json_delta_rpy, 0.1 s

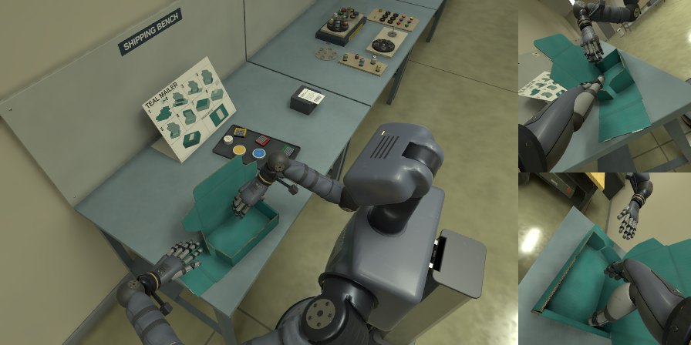R 461 -137 109, 19 -7 -98, 34 94 0, 90, tips 15 -5 124, 21 99 125, 4 99 125, -12 100 122, -27 98 105. L 545 175 73, -3 -28 -96, 9 96 -28, 28, tips 55 -104 75, 27 -141 100, 4 -153 102, -18 -145 97, -40 -123 85. Base. Camera 107 454 1152, 30 -56 -77, -88 -47 -1

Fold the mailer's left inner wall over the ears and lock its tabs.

{"right": {"position": {"x": 1.0, "y": 3.4, "z": -0.5}, "rotation": {"roll": 0.0, "pitch": 0.1, "yaw": -0.2}}, "left": {"grip": 0.30, "thumb": {"thumb_x": 1.0, "thumb_y": 0.6, "thumb_z": 0.0}}}
